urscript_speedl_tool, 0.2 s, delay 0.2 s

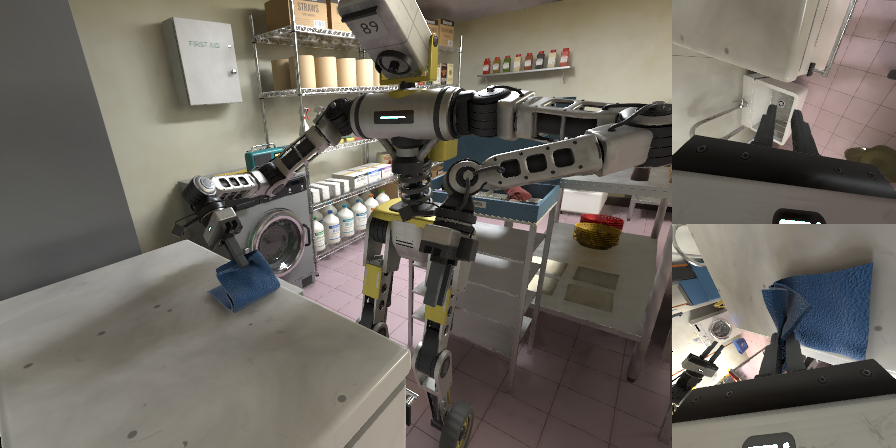R -241 337 692, 49 74 -46, -54 68 50, 7. L 149 328 495, -29 91 -31, 62 42 66, 22. Base. Camera 1266, -2 34 94, 100 6 0

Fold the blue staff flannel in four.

speedl(in_tool([-0.002, 0.068, -0.016, 0.12, -0.01, 0.01]), a=5) # right
rq_move(241) # right
speedl(in_tool([0.000, 0.000, 0.000, 0.00, 0.00, 0.00]), a=5) # left
rq_move(205) # left
set_base([0.000, 0.000, 0.00])
